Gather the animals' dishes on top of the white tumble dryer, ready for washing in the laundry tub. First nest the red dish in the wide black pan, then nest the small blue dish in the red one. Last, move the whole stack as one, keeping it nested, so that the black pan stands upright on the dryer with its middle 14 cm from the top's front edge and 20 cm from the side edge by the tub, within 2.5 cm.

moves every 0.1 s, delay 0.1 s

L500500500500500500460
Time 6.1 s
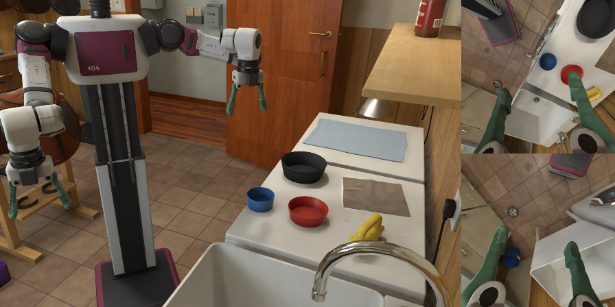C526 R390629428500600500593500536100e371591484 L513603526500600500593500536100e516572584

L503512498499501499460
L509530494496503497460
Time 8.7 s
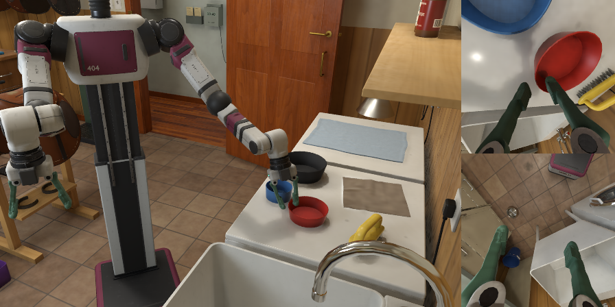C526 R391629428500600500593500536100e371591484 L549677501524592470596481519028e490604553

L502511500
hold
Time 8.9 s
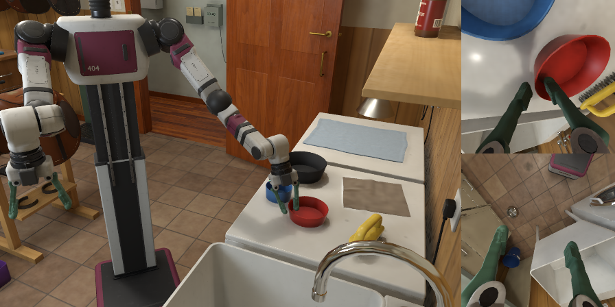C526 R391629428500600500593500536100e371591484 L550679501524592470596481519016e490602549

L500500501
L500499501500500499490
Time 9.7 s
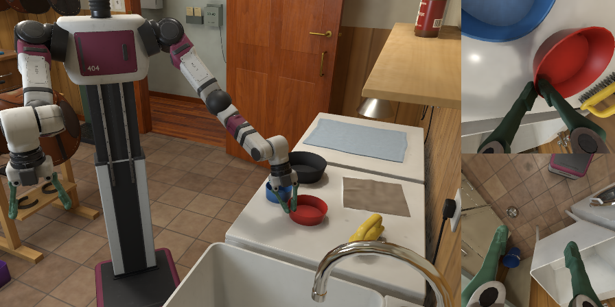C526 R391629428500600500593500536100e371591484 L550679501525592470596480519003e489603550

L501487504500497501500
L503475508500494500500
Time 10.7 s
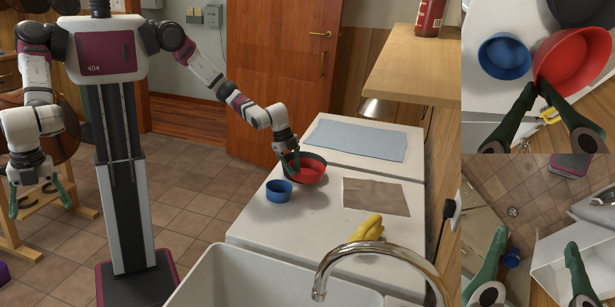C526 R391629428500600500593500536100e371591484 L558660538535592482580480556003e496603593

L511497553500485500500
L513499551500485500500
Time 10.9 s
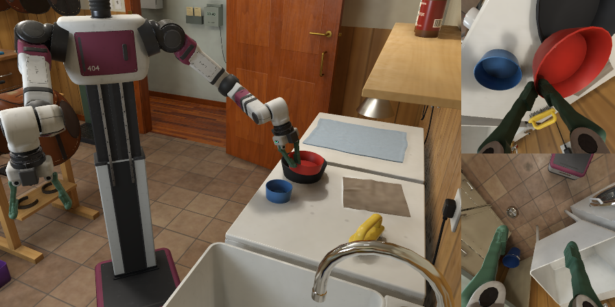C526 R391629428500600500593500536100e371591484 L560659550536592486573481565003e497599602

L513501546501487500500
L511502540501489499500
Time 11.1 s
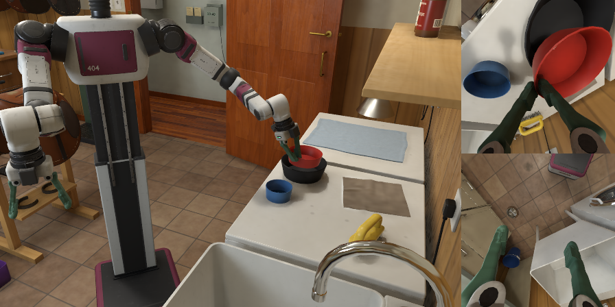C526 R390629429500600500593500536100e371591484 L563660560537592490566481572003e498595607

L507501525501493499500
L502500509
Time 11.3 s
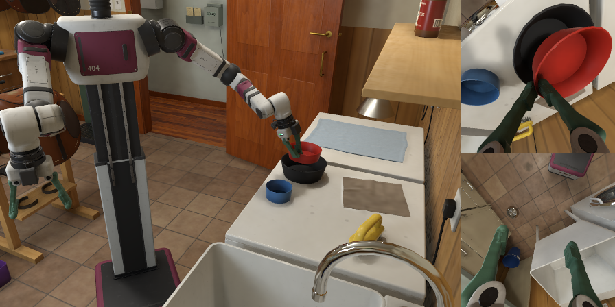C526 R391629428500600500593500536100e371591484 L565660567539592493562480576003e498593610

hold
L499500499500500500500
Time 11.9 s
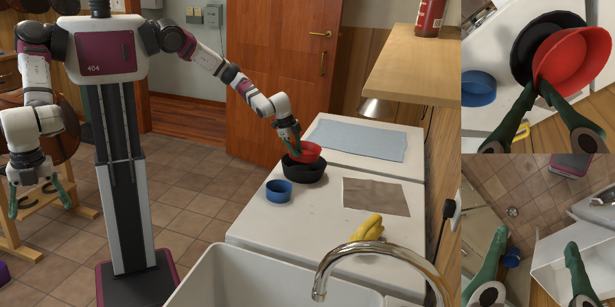C526 R390629428500600500593500536100e371591484 L565662566538592492562481576003e498594609

L504530495496500502500
L502531496495500502500
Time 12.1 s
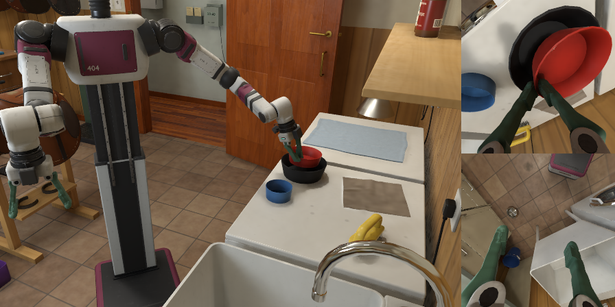C526 R391629428500600500593500536100e371591484 L566669565536593489562485577003e497598604

L500527498496500502500
L500521500497500502514
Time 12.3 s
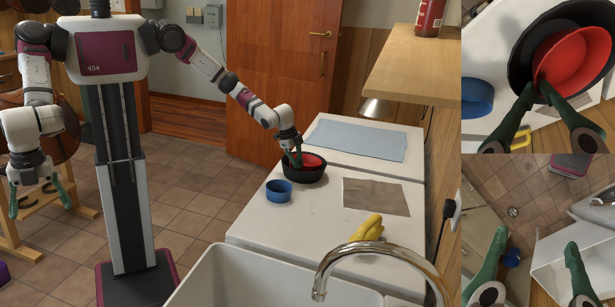C526 R391629428500600500593500536100e371591484 L566675565534593486563488577003e496601600

L499512501499500501503
hold
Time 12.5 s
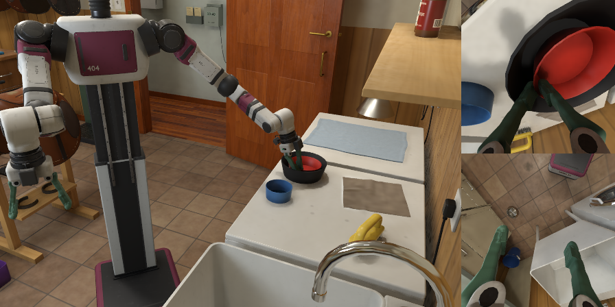C526 R390629428500600500593500536100e371591484 L566678565533593485563489577003e496602598

L500490499
L500476497499499500522
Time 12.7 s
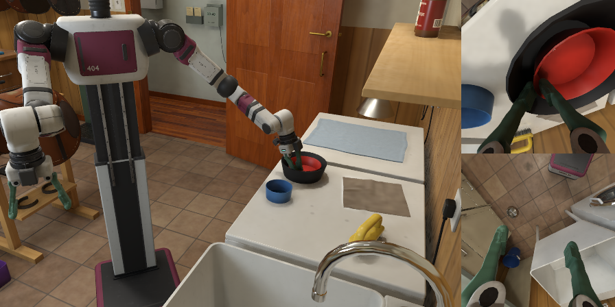C526 R391629428500600500593500536100e371591484 L566676565533593486563489577008e496602599

L493471490500501501500
L484474481501503503500
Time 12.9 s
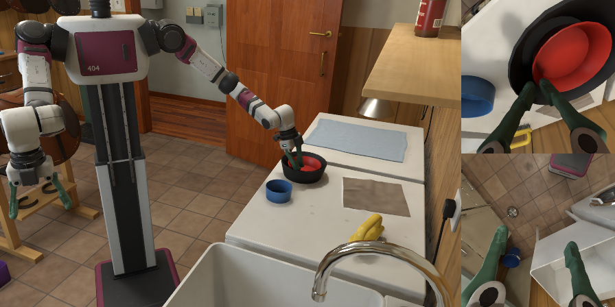C526 R391629428500600500593500536100e372591484 L565670563533593485563490577009e497599603

L477481470502504504500
L471489463503504505500
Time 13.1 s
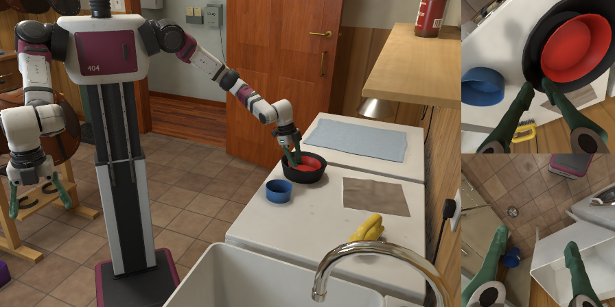C526 R391629429500600500593500536100e372591484 L560665557530594486565490575024e497598603

L468496460503504505500
L468499460503505505500
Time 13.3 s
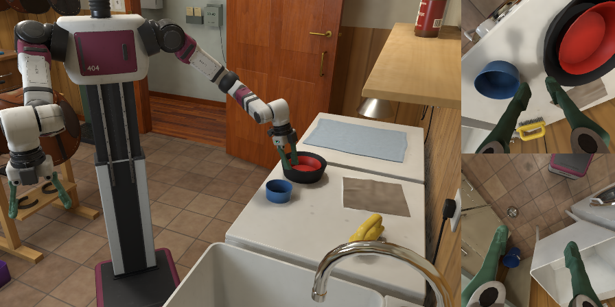C526 R390629428500600500593500536100e371591484 L553664548527596487568491573028e496601599

L468502461502505506500
L468504462502505506500
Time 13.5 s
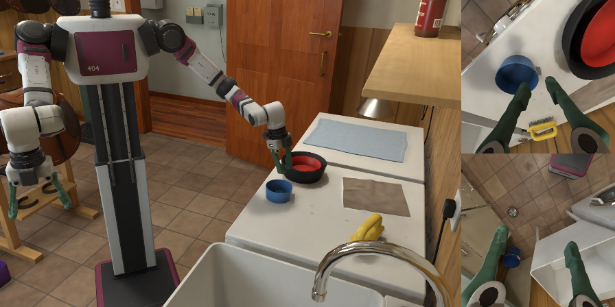C526 R390629428500600500593500536100e371591484 L546665540522597488571492570028e494606593

L470505465503505505500
L473504469503504504500
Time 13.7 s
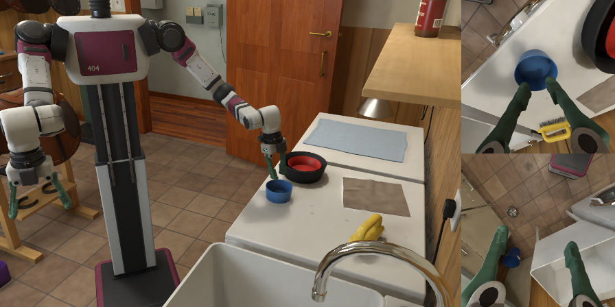C526 R391629428500600500593500536100e371591484 L540666532518598489574494567028e491609586

L482502479
L493500492500501501500
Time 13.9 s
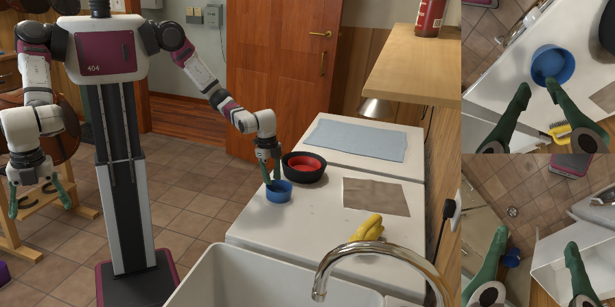C526 R390629428500600500593500536100e371591484 L535666526516598491575494566028e489611581

hold
hold
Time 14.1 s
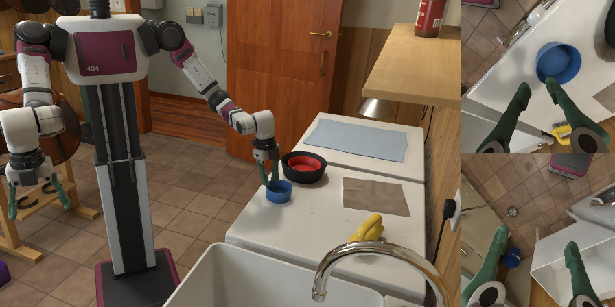C526 R390630428500600500593500536100e371591484 L535666526516598490575494565028e489611581

R500499501
L500500500
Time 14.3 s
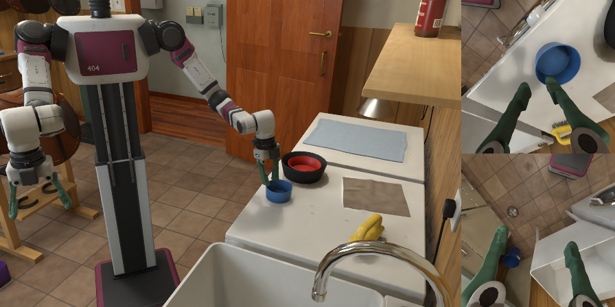C526 R391629429500600500593500536100e371591484 L535666527516598490575495565028e489611581

L500505499
L500516499
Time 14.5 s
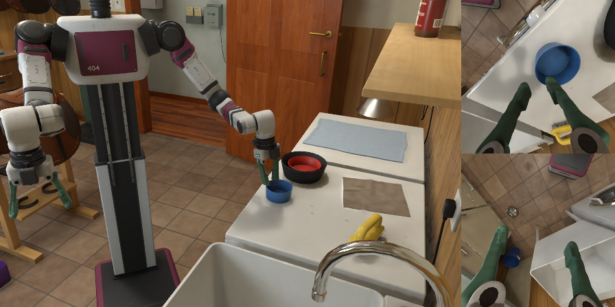C526 R391629428500600500593500536100e371591484 L535667526516598490575495565028e488612581

L500525499500500500482
L500526501
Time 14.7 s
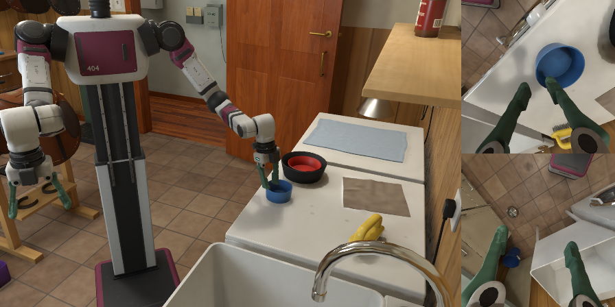C526 R390629428500600500593500536100e371591484 L535673526515598490575495565028e487613578

L500520502
L500509501
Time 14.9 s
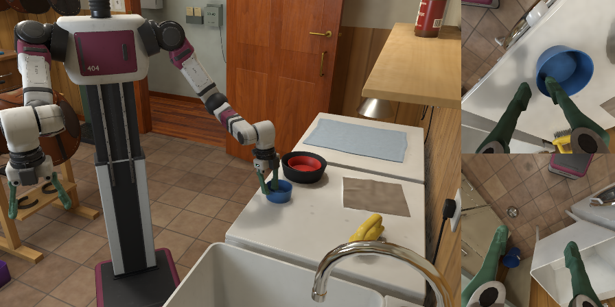C526 R390629428500600500593500536100e371591484 L535677526515598490576495565025e486613577

L500502501
hold
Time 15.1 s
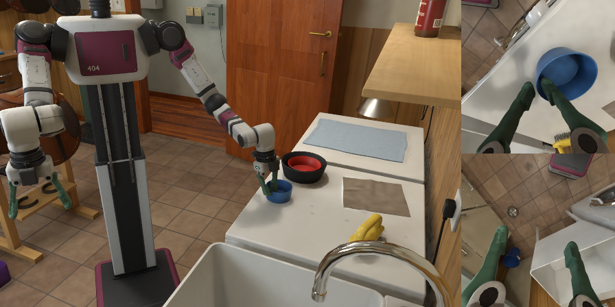C526 R390629428500600500593500536100e371591484 L536678527515598490575495565010e485614577

L500500500500500500490
hold
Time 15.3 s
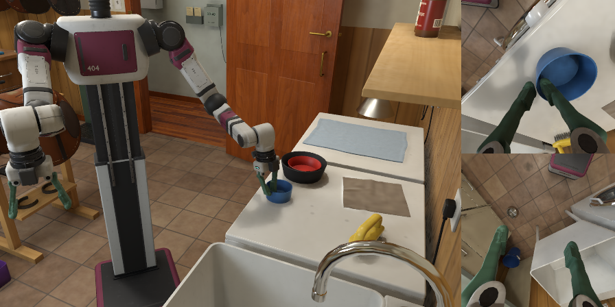C526 R390629428500600500593500536100e371591484 L536678527516598490575495565006e485614577

hold
hold
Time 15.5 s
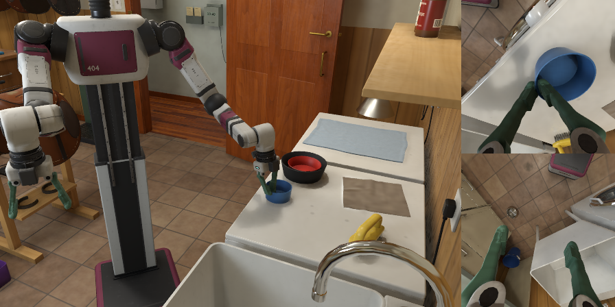C526 R390629428500600500593500536100e371591484 L536678527515598490576495565002e485614577

hold
hold
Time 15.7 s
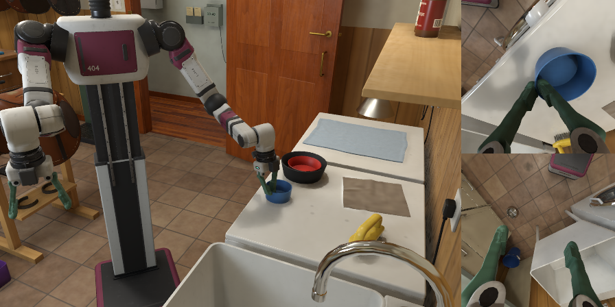C526 R390629428500600500593500536100e371591484 L536678526515598490576495565001e485614577

L500493501
L501478504
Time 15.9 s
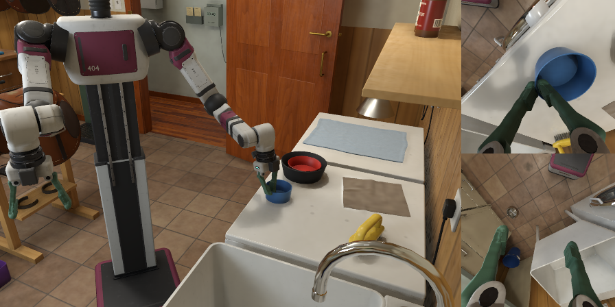C526 R390629428500600500593500536100e371591484 L536677527516598490576495565001e486613577

L505467510
L513466521
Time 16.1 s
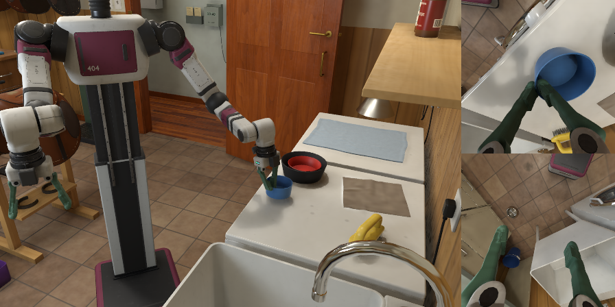C526 R390629428500600500593500536100e371591484 L537670528516598490575494565001e488612582

L521470532
L528476540
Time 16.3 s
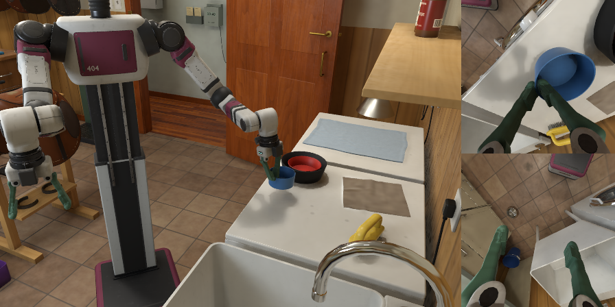C526 R390629428500600500593500536100e371591484 L541663535516598490575494565001e494607589

L532484544
L533491544
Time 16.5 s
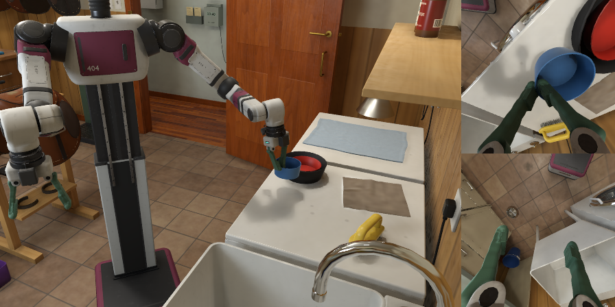C526 R391629428500600500593500536100e371591484 L548660545515598490576495565001e499599597

L533496542
L533499540
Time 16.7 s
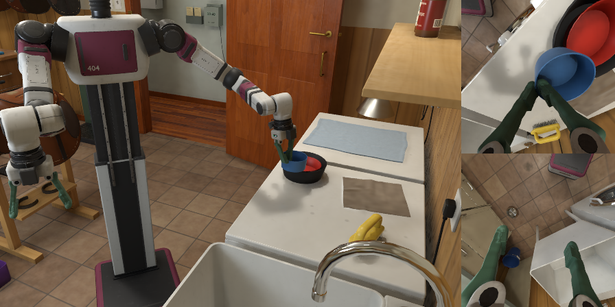C526 R391629429500600500593500536100e371591484 L555659554515598490576495565001e502593602

L531501538
L528503536
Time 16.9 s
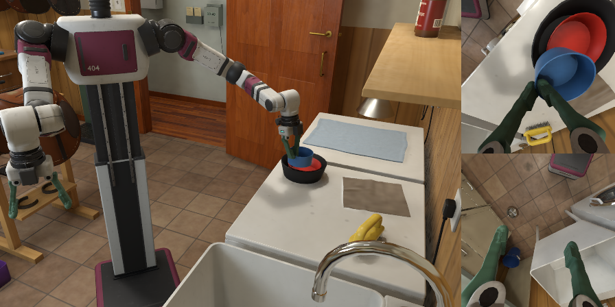C526 R390629428500600500593500536100e371591484 L562659563515598490576496565001e504589603

L521503528
L510502514
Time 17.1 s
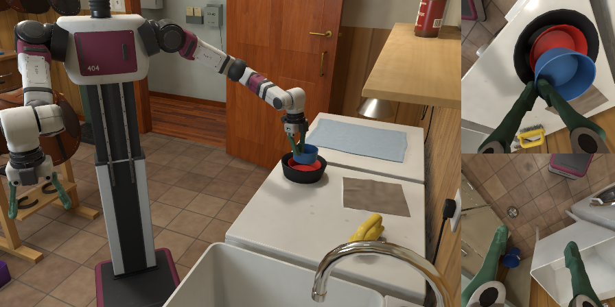C526 R391629428500600500593500536100e371591484 L567660569515598490576495565001e505587603

L502500503
hold
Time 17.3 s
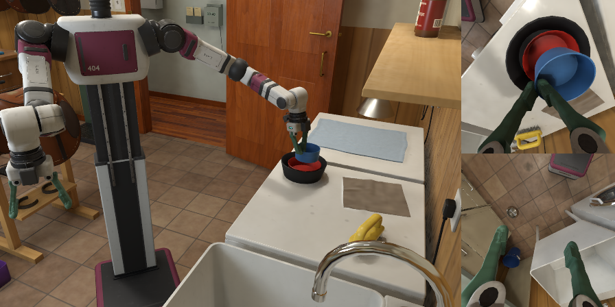C526 R391629428500600500593500536100e371591484 L568660570515598490576495565001e505587603

hold
hold
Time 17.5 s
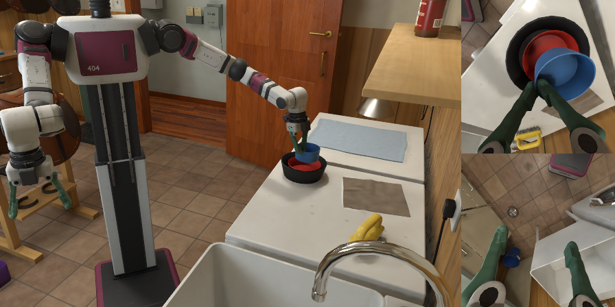C526 R390629428500600500593500536100e371591484 L567660570516598490576495565001e505587603

L500512501
L500524503
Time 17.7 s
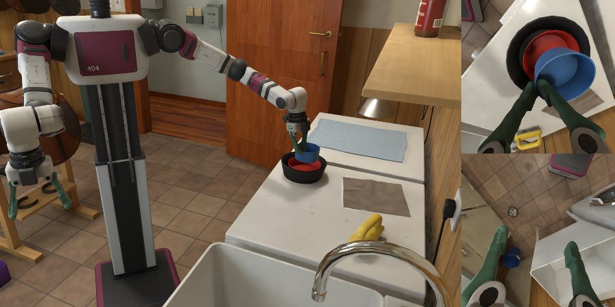C526 R390629428500600500593500536100e371591484 L567662570515598490576495565001e505589601

L499528502
L499526501
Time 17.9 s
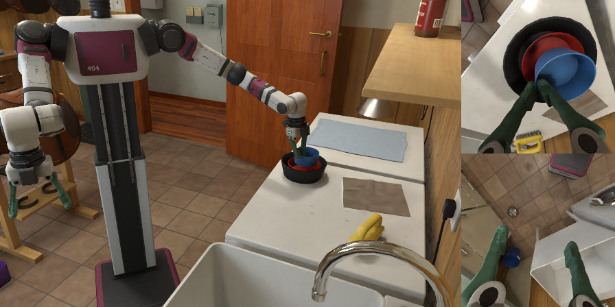C526 R391629428500600500593500536100e371591484 L567668571515598490576495565001e504593597

L498522501
L498516501501500499514
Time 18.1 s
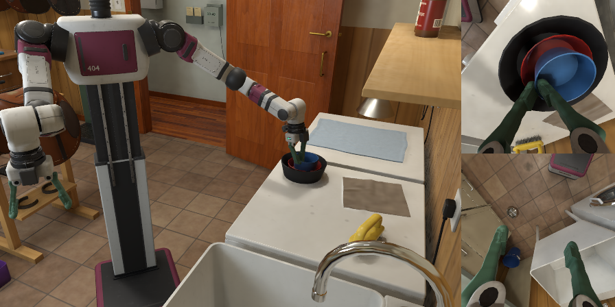C526 R391629428500600500593500536100e371591484 L567673571515598490576495565001e503595593

L499508500501500499503
L500499500500500500517
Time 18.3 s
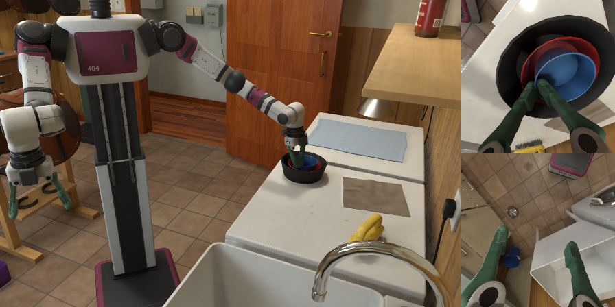C526 R391629428500600500593500536100e371591484 L567675571516598491576494565001e503596591

L499484500501499499500
L498470499504499498500
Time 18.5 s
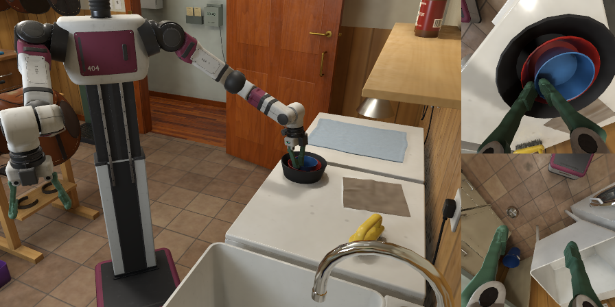C526 R391629428500600500593500536100e371591484 L567673571516598491575493566008e503595595

L494466497509499496500
L490470493514499494500
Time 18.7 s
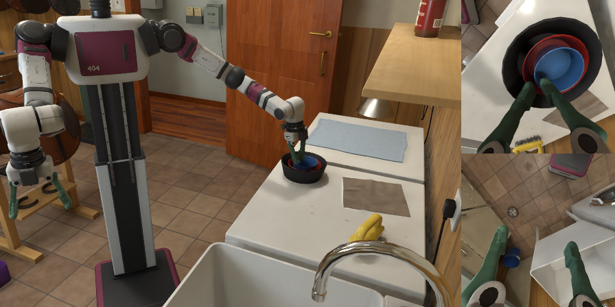C526 R391629429500600500593500536100e371591484 L566665570519598498574487565017e503593600

L484482486516499492500
L479495481517498491500
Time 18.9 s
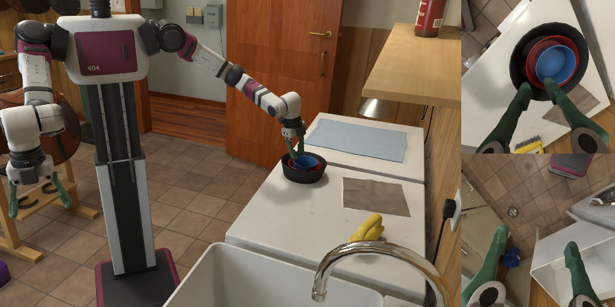C526 R390629429500600500593500536100e371591484 L562661568525596509573475564023e501595600

L478507479516497491500
L481513481515498492500
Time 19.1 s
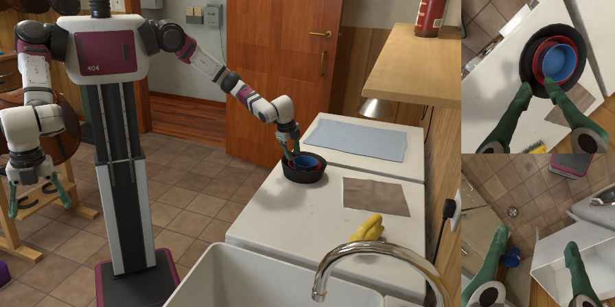C526 R390629428500600500593500536100e371591484 L558662563531593521569462561023e496603594

L488510488510499495500
hold
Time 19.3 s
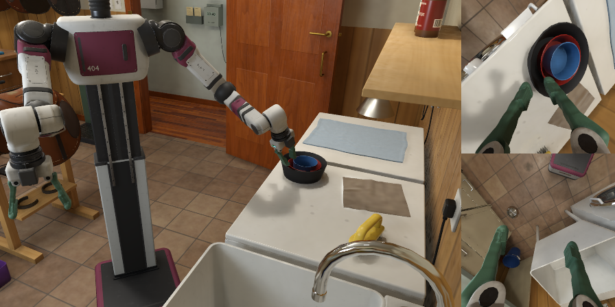C526 R390629428500600500593500536100e371591484 L555664560535589529567455558023e492608587

hold
hold
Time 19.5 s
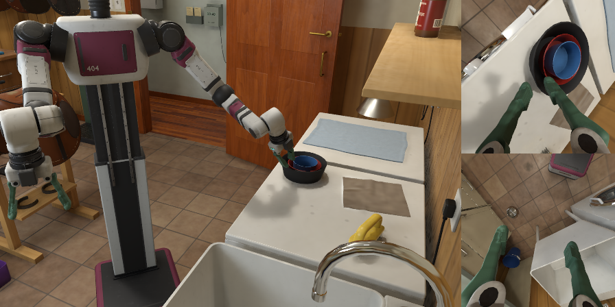C526 R390629428500600500593500536100e371591484 L555664560535589530567454558023e492608587

hold
L499500500
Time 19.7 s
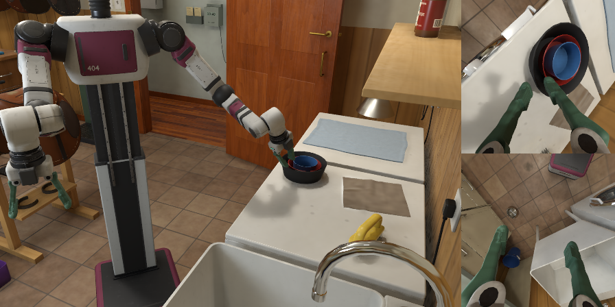C526 R391629429500600500593500536100e371591484 L555664560535589530567454558023e492608587

L500505500
L502513503
